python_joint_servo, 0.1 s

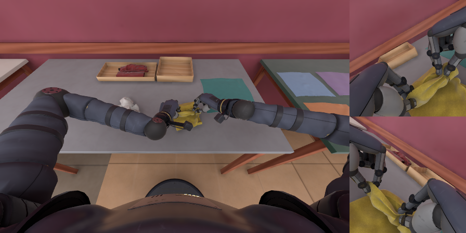R joints 71 62 -93 123 28 -23 63, 498 -106 65, 20 40 -89, 77 50 40, 0, tips 15 36 125, 24 48 125, 7 50 125, -10 43 56, -22 42 51. L joints 78 28 -106 128 6 -82 110, 473 -14 65, 37 -26 -89, -91 9 -40, 0, tips 15 -37 125, 24 -48 125, 6 -50 125, -11 -43 56, -22 -42 51. Torso joints 621. Base. Head 0 54. Camera 123 0 522, 58 0 -81, 0 -100 0
right.servo_j([1.242, 1.087, -1.631, 2.145, 0.493, -0.410, 1.102])
right.gripper.move(0.000)
right.move_thumb(0.015, 0.036, 0.125)
right.move_index(0.024, 0.048, 0.125)
right.move_middle(0.007, 0.050, 0.125)
right.move_ring(-0.010, 0.043, 0.056)
right.move_little(-0.022, 0.042, 0.051)
left.servo_j([1.368, 0.484, -1.849, 2.238, 0.100, -1.433, 1.928])
left.gripper.move(0.000)
left.move_thumb(0.015, -0.037, 0.125)
left.move_index(0.024, -0.048, 0.125)
left.move_middle(0.006, -0.050, 0.125)
left.move_ring(-0.011, -0.043, 0.056)
left.move_little(-0.022, -0.042, 0.051)
torso.move(0.621)
base.move(0.000, 0.000, 0.000)
head.move(-0.001, 0.950)

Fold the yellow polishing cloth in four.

right.servo_j([1.122, 1.115, -1.553, 2.173, 0.337, -0.396, 1.165])
right.move_thumb(0.016, 0.050, 0.121)
right.move_index(0.022, 0.042, 0.123)
right.move_middle(0.006, 0.045, 0.123)
right.move_ring(-0.011, 0.043, 0.056)
left.servo_j([1.339, 0.461, -1.882, 2.248, 0.019, -1.488, 1.935])
left.move_thumb(0.016, -0.049, 0.120)
left.move_index(0.022, -0.042, 0.123)
left.move_middle(0.006, -0.044, 0.122)
left.move_ring(-0.010, -0.043, 0.055)
left.move_little(-0.022, -0.041, 0.051)
